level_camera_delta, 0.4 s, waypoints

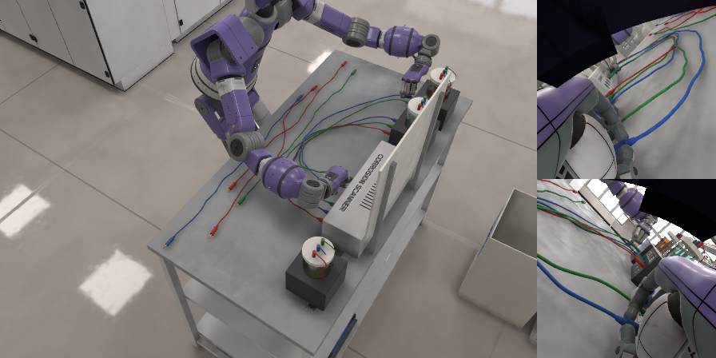R 197 1298 1019, 38 90 22, 47 -40 79, 0, tips 18 37 105, 19 56 107, 7 45 63, -10 43 56. L 485 1298 1438, -11 90 -43, 60 41 69, 0, tips 18 -37 105, 19 -57 107, 6 -45 63, -10 -43 55. Base. Camera 1331, -3 78 63, 100 3 0

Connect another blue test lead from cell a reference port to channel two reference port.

R508501495501499499500t503519490i504480483m500500500r500500500 L508501495500502500500t502483492i505520482m500500500r500500500 B500500500
